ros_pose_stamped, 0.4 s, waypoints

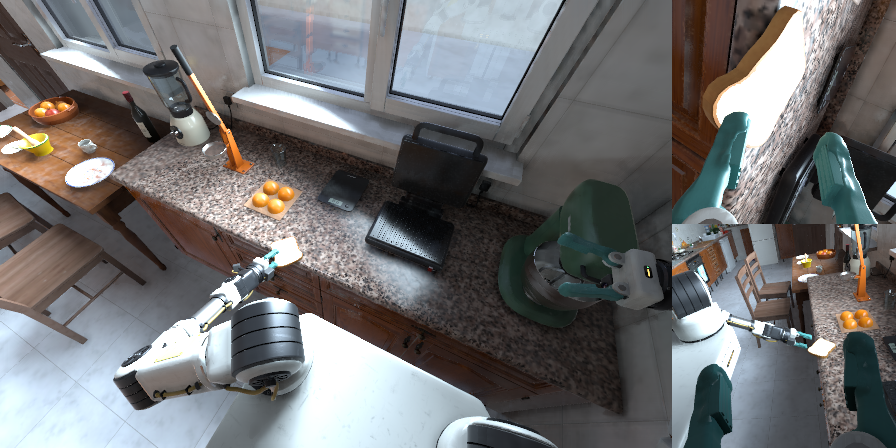R 345 -192 539, -6 99 -12, 99 8 10, 72. L 344 448 56, 89 -1 -45, 45 0 89, 42. Camera 6 33 903, 54 27 -80, 45 -89 0
right_pose: {position: {x: 0.3447, y: -0.1917, z: 0.5388}, orientation: {x: -0.485, y: -0.571, z: -0.476, w: 0.460}}
right_gripper: {position: 0.0720}
left_pose: {position: {x: 0.3444, y: 0.4482, z: 0.0563}, orientation: {x: 0.604, y: 0.602, z: 0.367, w: 0.372}}
left_gripper: {position: 0.0419}

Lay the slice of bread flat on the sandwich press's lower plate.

right_pose: {position: {x: 0.3453, y: -0.1913, z: 0.5388}, orientation: {x: -0.486, y: -0.571, z: -0.476, w: 0.460}}
left_pose: {position: {x: 0.3327, y: 0.4510, z: 0.0203}, orientation: {x: 0.585, y: 0.584, z: 0.398, w: 0.398}}
